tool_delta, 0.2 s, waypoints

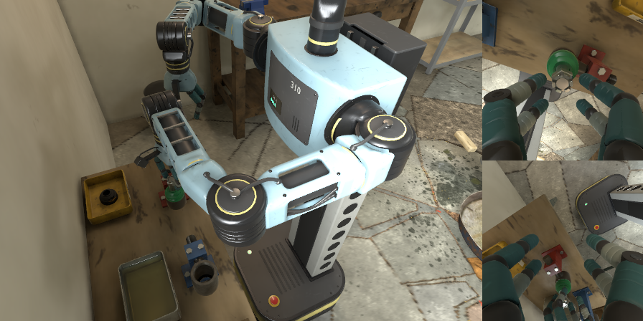R -162 552 730, 0 100 0, 99 -1 -10, 56, tips 19 -36 131, 19 36 131, -19 37 131, -19 -36 131. L -169 622 536, 1 100 0, -69 1 72, 38, tips 19 27 132, 19 -27 131, -19 -26 131, -19 26 131. Base. Camera 778, 0 72 69, 100 0 0

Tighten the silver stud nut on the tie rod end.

R500500500500500500501t500500500i500500500m500500500r500500500 L502510500499500437501i500500500m500500500r500500500
